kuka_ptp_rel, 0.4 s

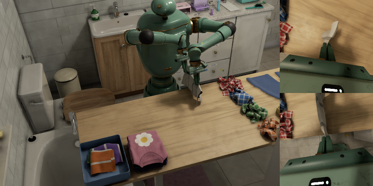R joints 128 -1 -104 122 109 -89 146, 375 51 139, 40 4 -92, 8 -100 -1, 3. L joints 120 21 -106 103 113 -90 114, 533 64 138, 29 2 -96, 9 -100 0, 2. Torso joints 237. Base. Camera 1886 -603 1243, -77 17 -62, 26 96 -7

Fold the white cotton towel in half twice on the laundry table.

R: PTP_REL {A1 -3.68, A2 3.76, A3 -2.14, A4 3.22, A5 -5.92, A6 2.53, A7 0.31}
R: GRIP(3.8)
L: PTP_REL {A1 -2.70, A2 -2.86, A3 -0.57, A4 -2.71, A5 -1.63, A6 1.21, A7 -0.12}
L: GRIP(3.6)
